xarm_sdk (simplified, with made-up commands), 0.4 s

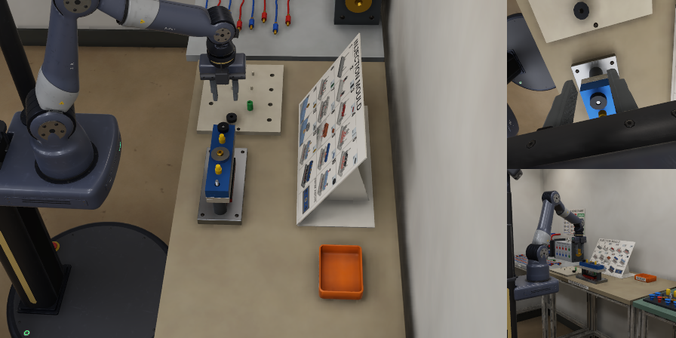R 470 130 186, 0 -1 -100, 100 6 0, 40. Base. Camera 698 -1220 1523, -8 64 -77, 100 8 -4
arm.set_servo_cartesian([469.6, 130.4, 186.1, 179.9, 0.4, 93.5])
arm.set_gripper_position(309)
base.move(0.0, 0.0, 0.0)

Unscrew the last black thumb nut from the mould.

arm.set_servo_cartesian([469.4, 87.7, 188.2, 179.5, 0.4, 44.8])
